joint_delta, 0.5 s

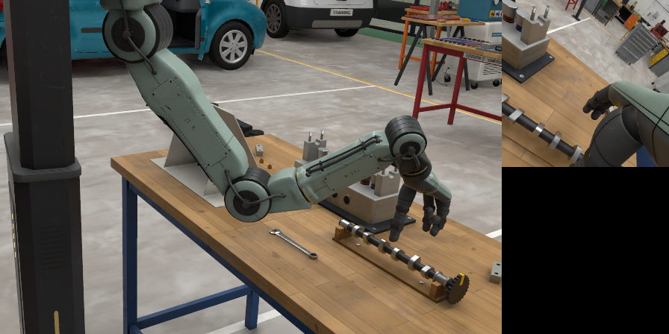R joints 34 32 93 22 -99 -35, 638 -270 974, -7 -1 -100, 98 18 -7, 104, tips 19 -8 149, 31 116 150, 8 115 150, -13 48 80. Torso joints 656. Base. Camera -233 -1195 1549, 41 84 -35, 91 -42 7

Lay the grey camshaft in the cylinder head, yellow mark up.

R499467469490549477463t500520500i500480500m500481500r500500500 B500500500
